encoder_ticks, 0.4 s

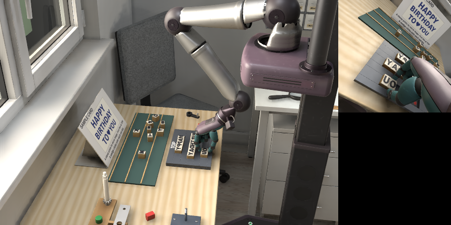R joints 9 103 3 121 -8 -80 -14, 269 30 26, 0 0 -100, 99 14 0, 11, tips 15 29 124, 15 65 125, 6 45 63, -10 42 56, -22 42 51. Torso joints 914. Base. Camera 11 1352 986, 25 -82 -51, -96 -29 0
2146,3222,2081,3426,1958,1140,1887,11,15,29,124,15,65,125,6,45,63,-10,42,56,-22,42,51,914,0,0,2048

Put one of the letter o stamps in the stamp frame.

2146,3222,2081,3426,1958,1140,1887,16,15,25,124,15,69,125,6,44,63,-10,41,56,-21,41,51,914,0,0,2048
